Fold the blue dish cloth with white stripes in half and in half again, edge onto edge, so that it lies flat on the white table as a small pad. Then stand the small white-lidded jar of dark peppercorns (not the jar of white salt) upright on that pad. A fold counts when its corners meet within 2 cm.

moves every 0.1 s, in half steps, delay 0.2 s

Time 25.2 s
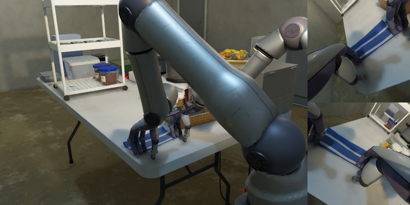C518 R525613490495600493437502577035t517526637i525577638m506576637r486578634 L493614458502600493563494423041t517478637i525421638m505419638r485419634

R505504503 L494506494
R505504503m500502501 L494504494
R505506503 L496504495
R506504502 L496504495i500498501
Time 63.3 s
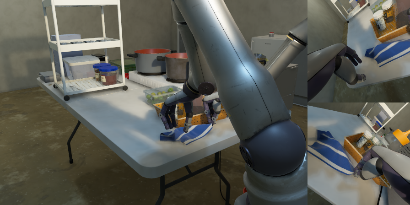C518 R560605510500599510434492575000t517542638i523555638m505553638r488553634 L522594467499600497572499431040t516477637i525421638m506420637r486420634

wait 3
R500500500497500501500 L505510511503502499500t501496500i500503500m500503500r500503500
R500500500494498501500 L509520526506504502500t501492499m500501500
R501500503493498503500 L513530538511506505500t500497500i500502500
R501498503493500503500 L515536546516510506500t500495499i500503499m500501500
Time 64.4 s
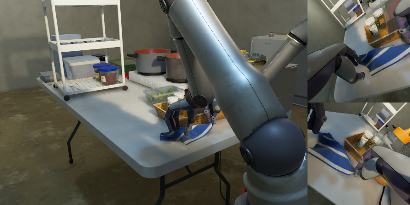C518 R560605510498600503433497575000t517542638i523555638m505553638r488553634 L526603479495599509566510426031t517471636i525425638m506423637r486423634

L504530515506504502500
L501528506
L501526503
L500524500
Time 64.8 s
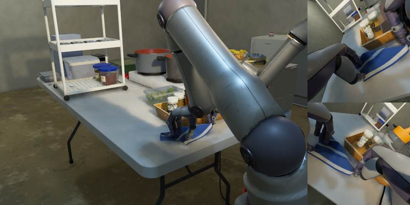C518 R560605510498600502434497575000t517542638i523555638m506553638r488553634 L527611485494599515563515424033t517473637i525424638m505423637r486423634

hold
L501506498
L504506493
L507506486
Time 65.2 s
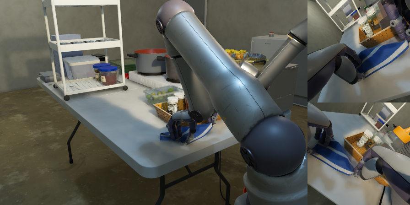C518 R560605510498600502434497575000t517542638i523555638m506553638r488553634 L527614485494599515563516424032t517472636i525424638m505423637r486423634

L511506481t499503501
L513504480t499505501
L513504480t499506502
L509504482498500499500t499507502
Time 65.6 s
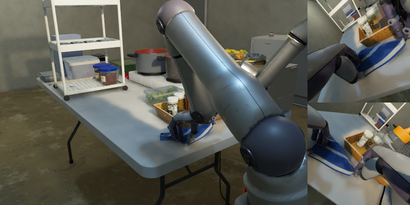C518 R560605510498600502434497575000t517542638i523555638m505553638r488553634 L529614482494599516563516424029t517469636i525424638m506423637r486423634

L505506489494498494500t499508502
L501508496489498491500
L498510499487498491500t499509501
L498510499488498492500
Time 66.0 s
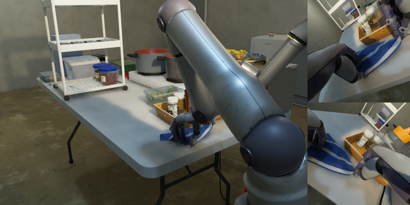C518 R560605510498600502434497575000t517542638i523555638m506553638r488553634 L531614480497599513564512424030t517470637i525424638m506423637r486423634

L501508498493500496500t498509501
hold
Lt499508501
hold
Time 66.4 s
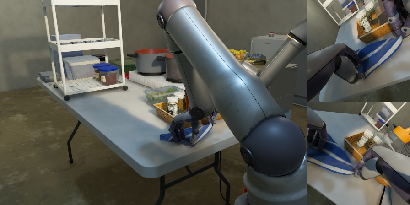C518 R560605510498600502434497575000t517542638i523555638m506553638r488553634 L530614480501600507565504424032t516473637i525424638m505423637r486423634

L501508498t500501500i500503500m500502500r500503500
Lt500496500i500505500m500504500r500505500
L501510498t500495500r500505500
Lt500495500i500505500m500504500r500505500
Lt500495500i500505500m500504501r500505500
Lt500494500i500505500m500504501r500505500
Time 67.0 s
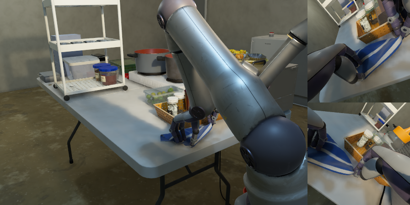C518 R560605510498600502434497575000t517542638i523555638m505553638r488553634 L531614480502600507565504424028t516472637i524429638m506427637r486427634

Li500505500m500505500r500505500
Lt500494500i500505500m500506500r500505500
Lt500494500i500505500m500506500r500505500
Lt500494500i500505500m500505500r500505500
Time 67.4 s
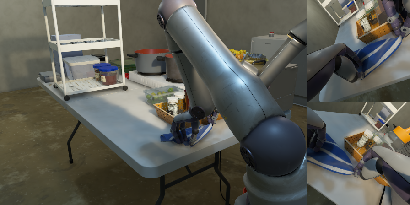C518 R560605510498600502434497575000t517542638i523555638m505553638r488553634 L531614480502600506565504424018t516468637i524435638m506432638r487434634

Lt500493500i500505500m500506500r500505500
Lt500493500i500505500m500505500r500505500
Lt500493500i500505500m500505500r500505500
Lt500493499i500505499m500505500r500505500
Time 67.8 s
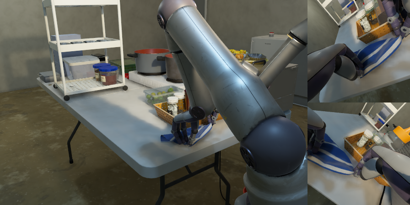C518 R560605510498600502434497575000t517542638i523555638m505553638r488553634 L531614480502600507565504424006t516463637i523441638m505439638r487440634

Lt500492499i500504499m500505500r500504500
Lt500492499m500504500
L499508497t500492499m500503500
L497496501t501487495i499507497m500504498
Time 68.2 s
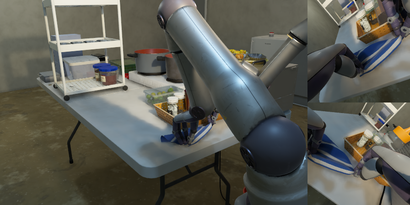C518 R560605510498600502434497575000t517542638i523555638m505553638r488553634 L530614480501600507565504424000t516457638i523445638m505445638r488446634

R500498500 L496480502t502477491i499513495m500507496
R500486500 L496462507500500500500t503470486i499518492m500510494
R498474499 L496454507m500509495
R498462499 L492446509t504472488
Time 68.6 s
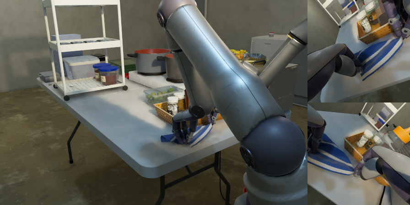C518 R560605510498600502434497575000t517542638i523555638m505553638r488553634 L530612480501600507565504424000t516454637i523445638m506447638r488447634

R498456499 L491442511
R498454499 L492440509t501500500i500499500m500497500r500497500
R500458500 L492442509
R498464499 L494452508r500497500
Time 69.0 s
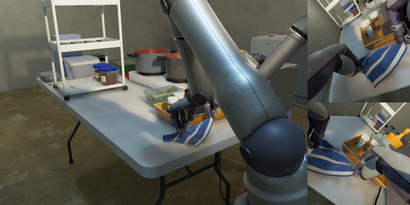C518 R560597510498600502434497575000t517542638i523555638m506553638r488553634 L528601482501600507565504424000t515453637i523445638m505447638r488447634

R500474500 L496466507t501491497i500506498m500502499
R500486500 L498482503t501492497i500505498m500502499
Lt501496499i500503499m500501500
hold
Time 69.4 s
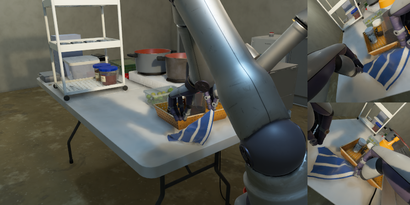C518 R560590510498600502434497575000t517542638i523555638m505553638r488553634 L527591484501600507565504424000t516454637i523443638m506444638r488444634

R500500500
Lt501497499i500503499
Li500502499
Lt500498499
Lt500497499
Lt501496499i500503499
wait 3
Lt500497499
Li500502499
hold
hold
Li500503499
hold
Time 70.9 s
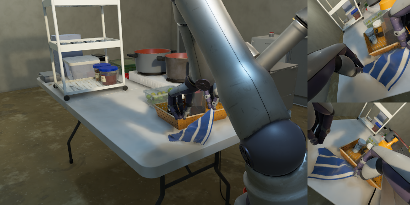C518 R560589510498600502434497575000t517542638i523555638m506553638r488553634 L527590484501600507565504424000t516454637i523443638m505444638r488443634

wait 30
Li500502499
hold
hold
Lm500501499
hold
Lt500496498
Li500503499
hold
L498504499t501497499i500502500m500500499r500499500
R500502500497502501500 L498514496t500507501i501493502m500492501r499491501
R500502500494504501500 L499524494t500521501i502480501m500480501r498483501
R499502502492506502500 L502530494t500527500i502478500m500477501r498472500
R501502503492506502500 L503532492500498500500t500521499i502484499m500485499r498481499
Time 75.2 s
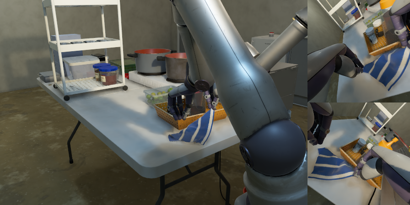C518 R560589510498600501434498575000t517542638i523555638m505553638r488553634 L526591483501600507565504424000t516455636i523441639m505443637r488441634

R502502501492506502500 L506532494500496500500t500511499i501489498m500489499r499489499
R500502500493506500500 L514528497497494501500i501494499
R499502502494506501500 L522524500497490501500i500497499
R501504503493506503500 L528518502499488502500
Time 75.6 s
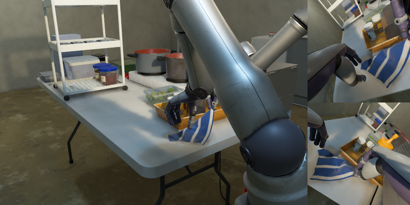C518 R560590510496600495437501578000t517542638i523555638m506553638r488553634 L527598482501600507566504425045t516481636i525418638m505420638r485416634

R501502503492506502500 L528516502499486502500
R500502500493506500500 L527516503497486501500
R500502500494504501500 L528516505496488502500
R502502501494504501500 L529514503496488502500
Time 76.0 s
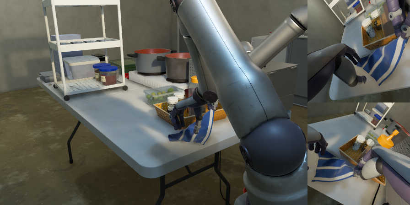C518 R560590510494599490441505581000t517542638i523555638m505553638r488553634 L533603482500600505572504431050t516482636i526415637m505416638r485415634

L529514503497490501500
L526512505499490502500
L522510503499490502500
L516510501499494502500
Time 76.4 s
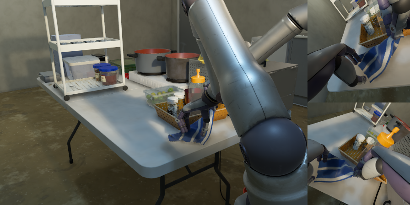C518 R560591510493599486443508582000t517542638i523555638m506553638r488553634 L539606483499600503578503438050t516482636i526415637m505416638r485415634

L509506501
L503502499500498500500
hold
hold
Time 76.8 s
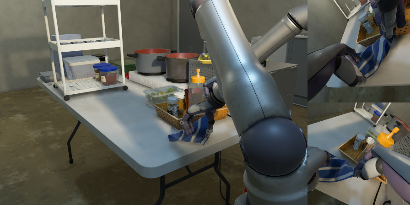C518 R560591510493599486443508582000t517542638i523555638m506553638r488553634 L542608483497600502581503442050t516482636i526415637m506416638r485415634

L493510507
L485520512
L483526510
L487524508
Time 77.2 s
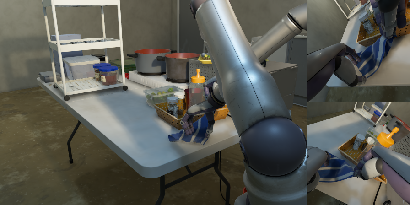C518 R560591510493599486443508582000t517542638i523555638m506553638r488553634 L542609484498600502582503442050t516482636i526415637m506416638r485415634

L490522508
L495520504
L499512502
Lt501499501i500500501
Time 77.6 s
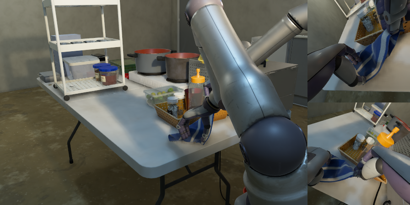C518 R560591510493599486443508582000t517542638i523555638m506553638r488553634 L539614486498600502582503442050t516482636i526415637m506416638r485415634

Lt502498501
hold
L499510497t502497500i500503500m500502500r500503500
Lt501494500i499506500m500505500r500505500
L498512499r500506500
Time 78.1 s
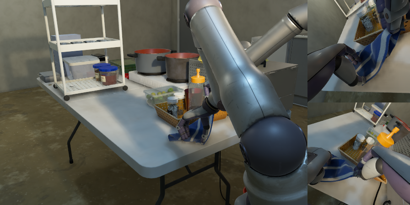C518 R560591510493599486443508582000t517542638i523555638m506553638r488553634 L539614486498600502582502442051t515483637i525416638m505416638r485415634

Li499506500m500505500r501506500
L501512498501500503500t501495500i499506500m500505500r501506500
Lt501495500i499507500r501506500
L499512497501500503500t501495500i499507499m500505500r501506500
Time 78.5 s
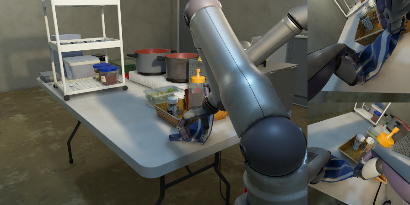C518 R560591510493599486443508582000t517542638i523555638m505553638r488553634 L538614486498600502582502442043t515481637i525421638m505421638r486421634

L499512497502500504500t502494500i499507499m500504500r501506500
L499512497501500506500i499506500m500504500r501506500
L499512497501500506500t501494500m500504500r501506500
Lt501494500i500504500m500504500r501506500
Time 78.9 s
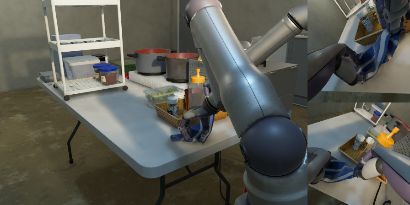C518 R560591510493599486443508582000t517542638i523555638m505553638r488553634 L539614486497600503582504442034t515479637i524429638m506427638r486429634

L499514497504500505500t501493500i499506500m500504500r501506500
L499514497503500507500t501493500m500504500r501506500
L499514497503500507500t501492500i499506500m500504500r501506500
L498514499504500508500t501492500i499506500m500504501r501506500
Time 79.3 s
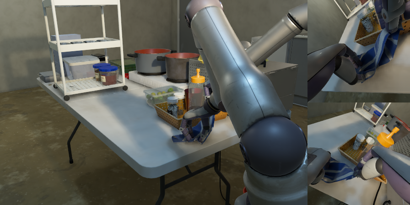C518 R560591510493599486443508582000t517542638i523555638m505553638r488553634 L539614486495600504581506442026t515476637i524435638m505432638r487437634

L499514497504500508500t501492500i499506500m500504501r501506499
L499516497504500508500t501493500i499506499m500505500r500505499
L499516497504500508500t501493500i499506499m500506500
L499514497503500507500t500494500m500506500
